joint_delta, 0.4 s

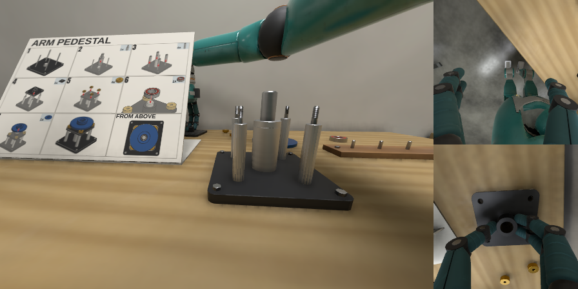R joints 106 60 -73 55 -87 92 -103, 649 -329 27, 0 0 -100, 54 -84 1, 27, tips 0 -22 145, 12 22 146, -12 22 147. L joints 121 72 -54 129 -58 102 1, 330 149 179, 0 0 -100, 0 -100 0, 126, tips 0 75 145, 12 -74 147, -12 -74 147. Torso joints 404. Base. Camera 170 -60 101, 74 -62 -26, -65 -76 0

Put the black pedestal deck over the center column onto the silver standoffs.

R509500501495501510497483t500525490i500482493m500481493 L500501500501500500500500 B500500500
